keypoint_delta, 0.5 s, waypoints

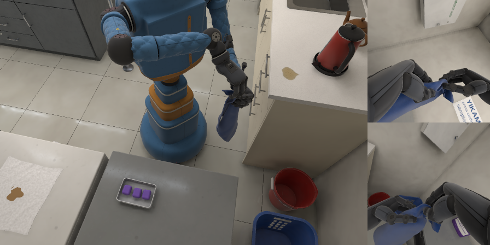R 194 718 586, 11 99 -13, 66 -17 -73, 0, tips 21 43 121, 25 60 126, 6 56 125, -13 49 121. L 209 769 598, -65 -46 -60, -67 -1 74, 5, tips 16 -32 124, 24 -54 126, 6 -53 126, -13 -48 121. Camera 1888, -1 85 53, 100 1 0

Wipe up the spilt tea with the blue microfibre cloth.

R500500500472507532530492468t495471502i502518499m500521499r498520500 L500500500503500497496500504t502477492i499515494m500508496r500500499
